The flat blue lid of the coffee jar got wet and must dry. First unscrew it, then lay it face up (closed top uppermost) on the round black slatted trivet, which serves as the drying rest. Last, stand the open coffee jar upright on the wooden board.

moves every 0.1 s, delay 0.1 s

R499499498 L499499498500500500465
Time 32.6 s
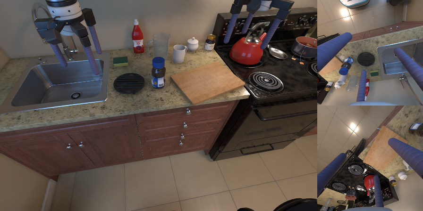C549 R572562383500600500401500483116e605505290 L442568358500600500401500484116e418488263

R494504501502499502500 L499499498500504500500
R487511505504499504500 L499499499500511500500
R477520509507498507500 L499500499500520500500
R468528513510496510500 L499500499500528500500
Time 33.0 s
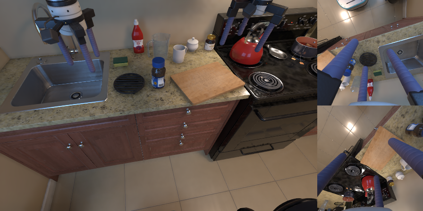C549 R568566386496600504402496482116e606507291 L442567358499600499400499496081e416488264

R468529513510496511500 L499499499500530500500
R472524510509497510500e512515505 L499499498500529500500
R475520508508497509500e496495499 L499499498500528499500
R475520508508497509500e485484497 L499499498500529499500
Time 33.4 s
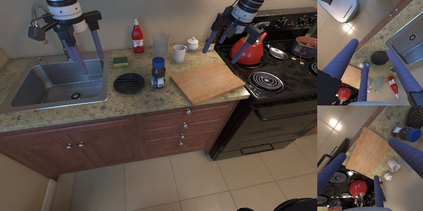C549 R555578391481597516404485475116e613514293 L442568358499600499408500540081e409491265

R472522511510497510500e485487499 L498500498500533500500
R470526513510497511500e490495505 L499500498500537500500
R467529514511496512500e495504511 L500499499500541500500
R464532515512496513500e501513517 L500500499500544500500
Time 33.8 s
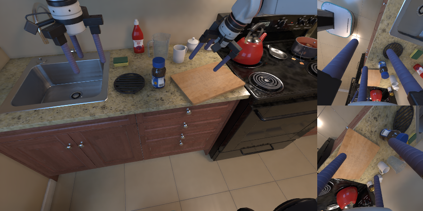C549 R543589397466590528409475468116e608509293 L442567358500600499442500582081e401496269

R463534515513496513500e505521521 L499500499500546500500
R463533515513495513500e507528524 L499499499500546500500
R464531514513495513500 L499499498500545499500
R465530513512496513500e509540528 L500499498500545499500e483521514
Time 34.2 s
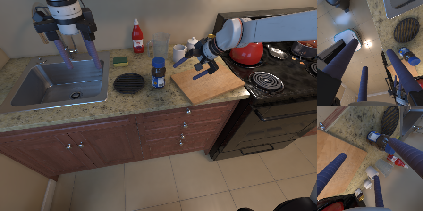C549 R527604404448576539417466456116e609516301 L442567358499600499510501600081e392504273

R471525511510497511500e508538524 L500499498500545500500
R478519508508497509500e507535519 L499500499500545500500
R487510504506498506500e506527512 L499500498500541500500
R496502501 L499499498500533500500
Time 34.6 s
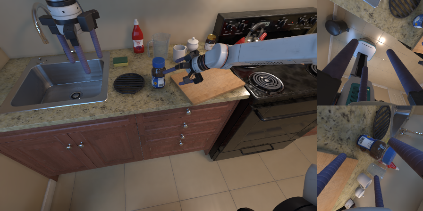C549 R515615409436562545425460448116e612531310 L442568358500600499571501570081e385513278

L500499497500520500500
L500499498500507500500
hold
hold
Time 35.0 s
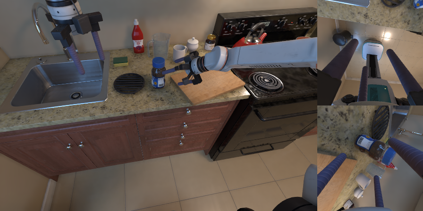C549 R515615409435560546425460447116e613534311 L442568358499600499587501550081e383517280

hold
hold
L499499498
R499498497 L499498497
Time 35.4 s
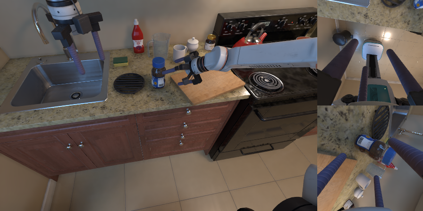C549 R515615409435560546425460447116e613534311 L442568358499600499586501551081e383517280

L499498497
R499498498
hold
hold
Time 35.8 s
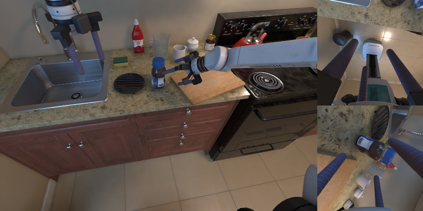C549 R515615409435560546425460447116e613534311 L442567357499600499586501551081e383517280

R493505504 L503501501501502500500
R485511509 L507502504501504500500
R479517513 L510504508500505500500
R476520516 L513506511500506500500
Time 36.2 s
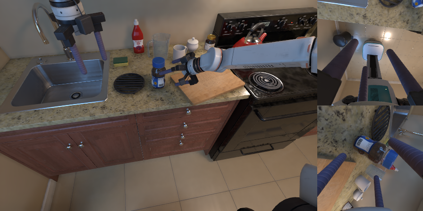C549 R511619412435560546425460447116e610535314 L444568359499600500588501547081e384517281

R477520515 L517507513500508499500
R480517513 L520507514500510499500
R485511509 L520507514501510500500e516511523
R491506504500501500460 L521507514501510500500e517512522
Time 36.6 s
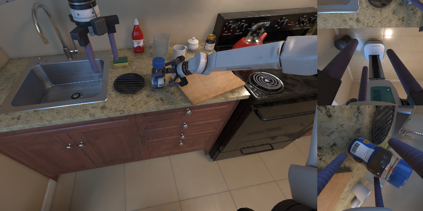C549 R501628419435560546425460447116e601541323 L453572365500600499594500535081e390519288

R496502501500501500460 L521508514501510500500e519511521
R499499499501500500460 L520508515501510500500e520511521
R499498499501500500460 L520508515500510500500e520512520
R499500498500500500490 L520508515500510500500
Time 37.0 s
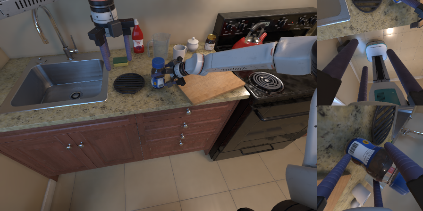C549 R500629420435560547425460447093e599543325 L461575371499600500598501522081e397523297

R499500498500500500490 L520509516501510499500
R499499498500500500490 L520509516501509499500
R499493498 L520508515501509500500
R499486497500499500500 L520507515501510500500
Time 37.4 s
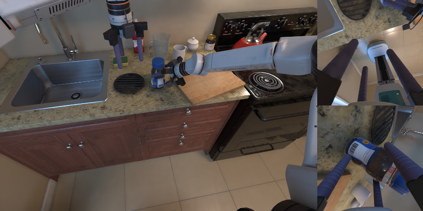C549 R499629420435560547425460448093e599542325 L471580380500600499600500505081e407528304

R496475490501498500500 L520508514501510500500
R493472480501497500500 L520507514501510500500
R490479469501497501500 L520507513501510499500e528518515
R488490462500497501500 L519507514501510499500e528519514
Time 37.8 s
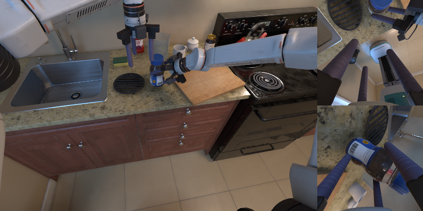C549 R498621415434561545426460445093e599536322 L479583386499600499600500491081e418532309

R487496461500496500500 L517508513501509500500e528516511
R487497463500495500500 L514506511501507500500
R490498469500496500500 L510504508501505500500
R492497476 L507502505501504500500
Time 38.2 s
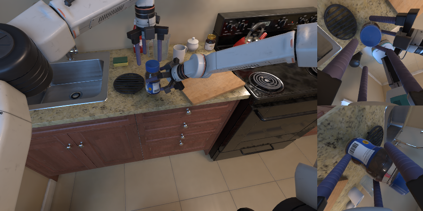C549 R493619398432561541430460441093e600529317 L488587393500600499597500477081e429538314

R495497486 L503501501
R498498495500499501500
hold
R500498499
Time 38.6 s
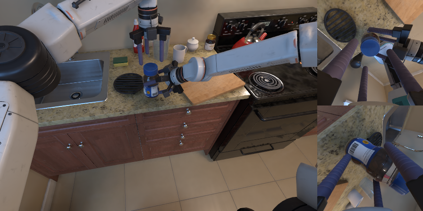C549 R491619394431561539431460440093e600527316 L490588394500600500597500474081e433540315

L500500498
R499497498501500500500 L499506498
R499497498 L499514498
L499521498
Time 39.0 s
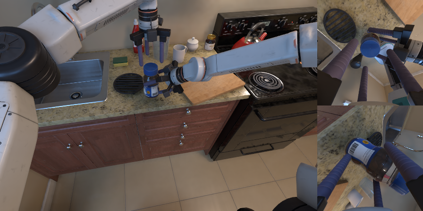C549 R491619394431560540431460440093e600528316 L490590394500600500597500475081e432540315

L499524498
L499520498
L499513498
hold
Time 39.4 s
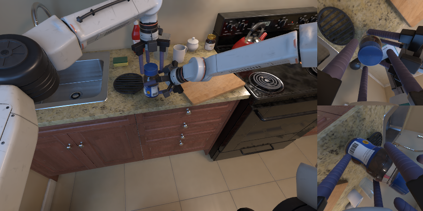C549 R491619393431561539431460440093e600527316 L490600394500600500597500475081e430544316

L499500498
hold
L499499498500500500460
L499499498500500500460
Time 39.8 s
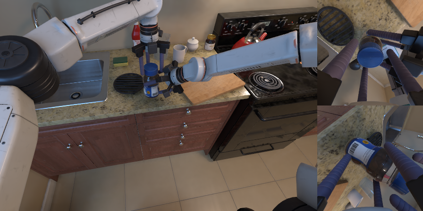C549 R491619394431560540431460440093e600527316 L490601394500600500597500475081e429544316

L499499498500500500460
L499499498501500500460
L499499498501500499490
L499499498500500499490e502507502
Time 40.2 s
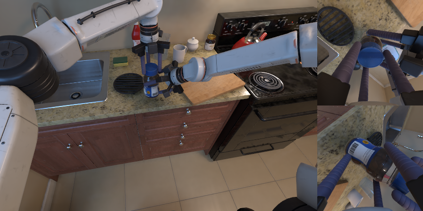C549 R491619394431560540431460440093e600527316 L490601394500600500597500475064e429544316

L499499498500497500490e504506502
L499499498500490500500e505502501
L500499499500479500500
L500498499501467499500
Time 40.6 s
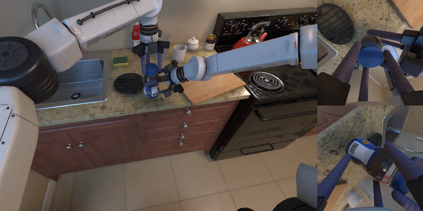C549 R491619393430561537433460438093e602529316 L490601394500600499598500481064e429545316

L499498499501458500500
L498498499501452500500e508492498
L498498499501451500500
L498498499500453499500
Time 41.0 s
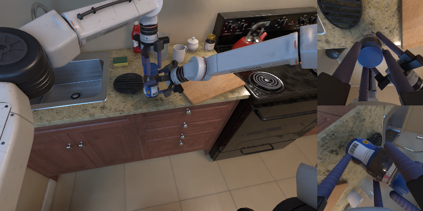C549 R491619394430560539431460440093e601529316 L490600394500600500591500542064e430540315

L499498499500456500500
L500499499500456500500e510494498
L500499498500456500500
L499499498500456500500
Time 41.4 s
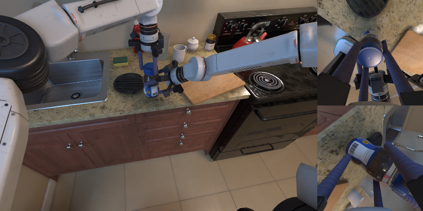C549 R491619394431561539431460440093e600527316 L490600394501600500543500590064e432535313

L498498498500455500500
L498498498500454500500e511496499
L499498498500454500500
L499499498500454500500
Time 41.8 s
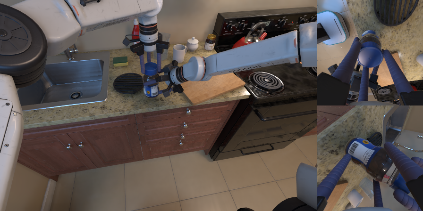C549 R491619394431561539431460440093e600527316 L490600394500600500475500597064e436530311

L499499498499454500500
L499498498499454500500e513499499
L499498498500454500500
L499499498500454500500
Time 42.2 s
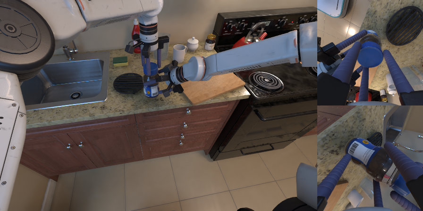C549 R491619394431561539431460440093e600527316 L490600394500600500423500564064e440526308

L499499498499454500500
L499498498500454499500
L499498498500454499500e510501500
L499499498500455500500
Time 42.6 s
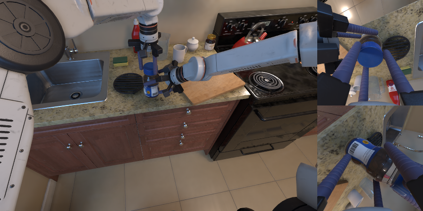C549 R491619394431561539431460440093e600527316 L489600394500600500401500489064e446522306

L499499498500456500500
L499499498500456499500
L500498498500456499500
L499498498500456499500
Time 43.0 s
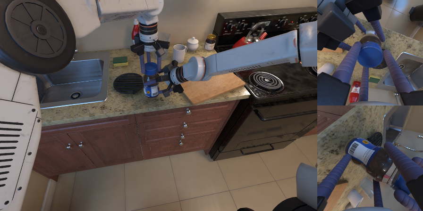C549 R491619394431561539431460440093e600527316 L489600394500600500430500428064e451520304

L499499499500460499500
L499498499500463500500e505505503
L499498499500466500500
L499496499501472499500e499504503
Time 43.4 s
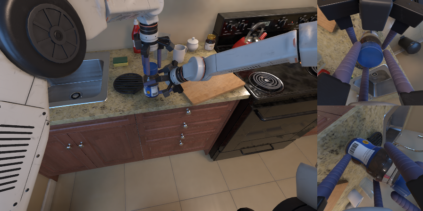C549 R491619394431561539431460440093e600527316 L490600394500600500484500401064e455520302

L499493498501480500500e498504503
L499493498500490500500
L499497498
hold
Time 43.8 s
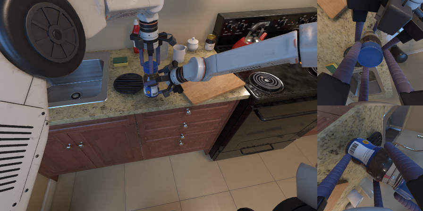C549 R491619394431560540431460440093e600527316 L490598394500600500509500400064e455519302

hold
L498490498
L497482499
L491479502
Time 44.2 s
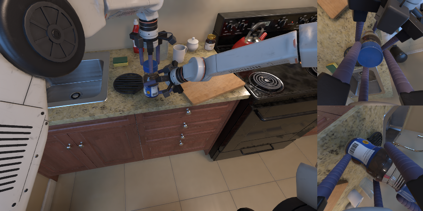C549 R491619394431561539431460440093e600527316 L490596394500600500509500400064e455519302

R501497499 L483483507
R507497503501502501500 L475501512
R515498507500503501500 L470520515501500500500
R526498511500505501500 L469528516
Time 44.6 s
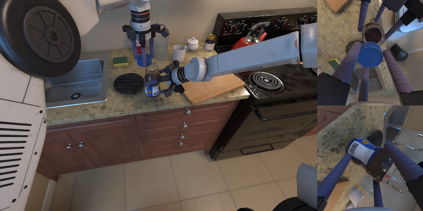C549 R493619395431560541430460441093e601528316 L481593400500600500509500400064e452521304

R536496516501507500500 L470527516
R543495518501508500500 L471527515
R545495519500508500500 L470527514
R546496520500509501500 L471529513
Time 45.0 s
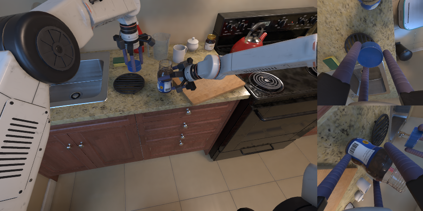C549 R510619403436560548424460449093e608529311 L468606407500600500509500400064e447530310

R546497521501509500500 L473532513502500500500
R546497520501509500500 L477535511
R545496520500509500500 L481537508
R546495520500509500500 L487539504
